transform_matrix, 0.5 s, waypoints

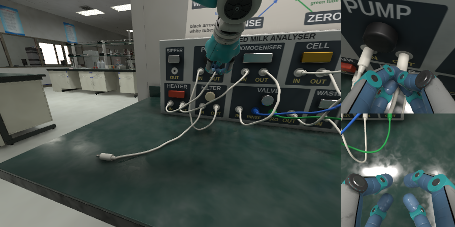R 449 -369 225, 57 0 -82, -57 -71 -40, 22, tips 0 -18 123, 18 0 123, 0 18 123, -18 0 123. L 648 49 186, 79 16 -59, 55 -61 57, 0, tips 0 1 121, 6 0 124, 0 -7 121, -10 0 121. Base. Head 19 19. Camera 166 30 195, 89 31 -33, 33 -95 0
right matrix: 0.584 -0.574 0.573 0.449 -0.702 -0.712 0.002 -0.369 0.407 -0.404 -0.819 0.225; gripper: 0.022; thumb: 0.000 -0.018 0.123; index: 0.018 0.000 0.123; middle: 0.000 0.018 0.123; ring: -0.018 0.000 0.123
left matrix: 0.267 0.548 0.793 0.648 0.772 -0.614 0.165 0.049 0.577 0.568 -0.587 0.186; gripper: 0.000; thumb: 0.000 0.001 0.121; index: 0.006 0.000 0.124; middle: 0.000 -0.007 0.121; ring: -0.010 0.000 0.121
base: 0.000 0.000 0.000
head: 0.331 0.331

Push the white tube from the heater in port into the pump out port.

right matrix: 0.584 -0.574 0.574 0.449 -0.702 -0.712 0.002 -0.369 0.408 -0.404 -0.819 0.225; gripper: 0.023
left matrix: 0.262 0.548 0.794 0.637 0.773 -0.611 0.167 0.048 0.577 0.571 -0.584 0.190; gripper: 0.024; thumb: 0.000 0.018 0.123; index: 0.017 0.000 0.123; middle: 0.000 -0.020 0.124; ring: -0.020 0.000 0.124
